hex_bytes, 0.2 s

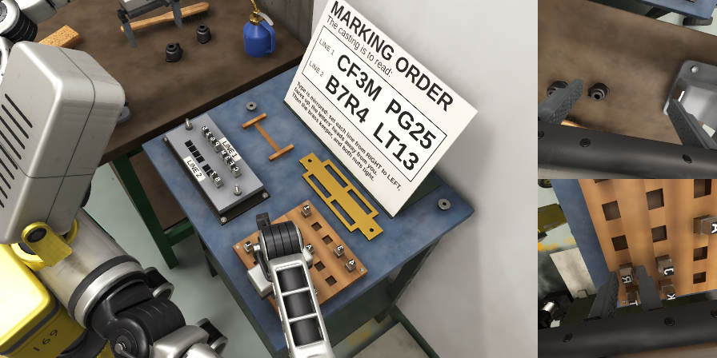R 6 882 303, 0 100 0, 83 0 56, 25. L -283 748 890, 0 100 0, -83 0 -56, 110. Base. Camera 912, -2 85 53, 100 2 0

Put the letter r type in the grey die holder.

800800800800800800FFF800800800800800800000800800800
